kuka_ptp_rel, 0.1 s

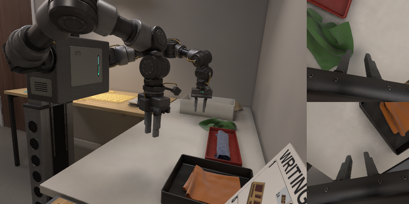R joints 112 22 -114 100 -71 18 106, 533 -181 922, 0 0 -100, 87 -49 0, 30. L joints 106 35 -120 75 -74 18 55, 604 367 881, -1 0 -100, -96 -27 1, 34. Torso joints 655. Base. Camera 760 -770 1161, -35 91 -22, 93 37 5

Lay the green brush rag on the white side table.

R: PTP_REL {A1 0.06, A2 -0.10, A3 0.03, A4 -0.21, A5 -0.05, A6 0.14, A7 -0.10}
SET_base({forward 0.0, left 0.0, turn_left -0.13})
